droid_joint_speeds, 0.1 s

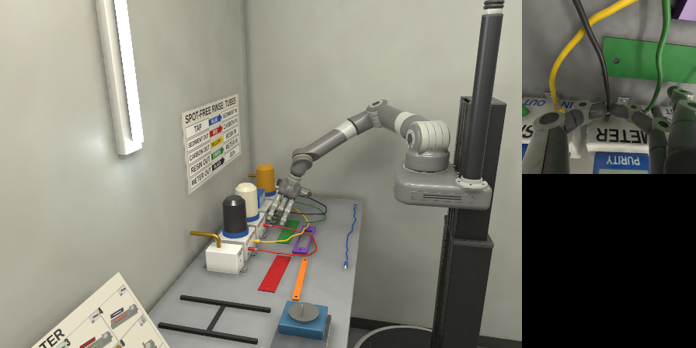R joints 71 83 64 105 -119 52 -64, 644 -193 840, 38 2 -93, -5 100 0, 2, tips 0 -15 158, 30 104 172, 0 11 160, -30 105 171. Torso joints 861. Base. Camera 229 1478 1570, 27 -91 -30, -96 -28 -3

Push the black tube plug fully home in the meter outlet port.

[0.03, -0.40, 0.22, 0.21, 0.62, 0.60, -0.64, 0.89, 0.000, 0.000, 0.000, 0.000, 0.013, -0.004, 0.000, 0.016, -0.006, 0.000, 0.000, 0.000, 0.027, 0.000, 0.000, 0.00]
